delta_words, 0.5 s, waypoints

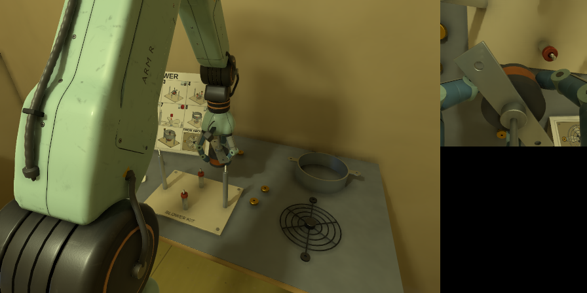R -5 413 610, 0 100 0, -70 0 72, 52, tips 0 -34 146, 29 17 146, -29 17 146. Base. Camera 526, 0 53 85, 100 0 0

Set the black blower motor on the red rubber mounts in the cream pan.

R left 72 up 1 near 58 tipnear 1 cw 36 close 15t500514495i483490493m518490493
